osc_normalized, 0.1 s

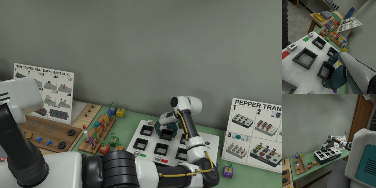R 433 -407 100, 0 0 -100, 46 89 0, 53, tips 15 13 124, 24 80 125, 6 80 126, -10 43 56, -22 42 51. Base. Camera -351 -224 997, 78 -7 -63, -14 -99 -6

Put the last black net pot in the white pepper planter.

[0.000, 0.000, 0.000, 0.000, 0.000, 0.000, -0.22, 0.000, -0.015, 0.000, 0.000, 0.016, 0.001, 0.000, 0.016, 0.001, 0.000, 0.000, 0.000, 0.000, 0.000, 0.000, 0.000, 0.000, 0.000]
